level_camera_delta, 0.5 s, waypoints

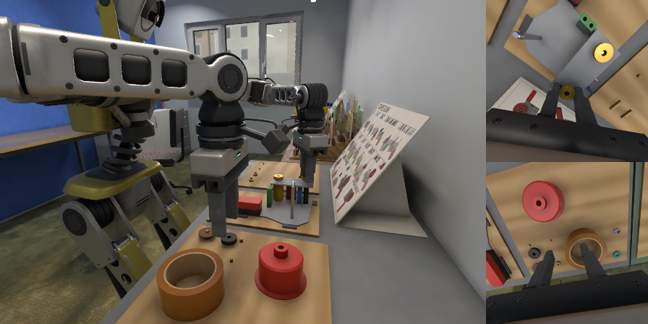R -32 200 341, 0 100 0, -29 0 -96, 44. L 168 237 622, 0 100 0, -17 0 99, 25. Base. Camera 323, -1 30 95, 100 2 0

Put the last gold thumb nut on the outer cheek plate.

R501501501 L500504502500635500476 B500500500
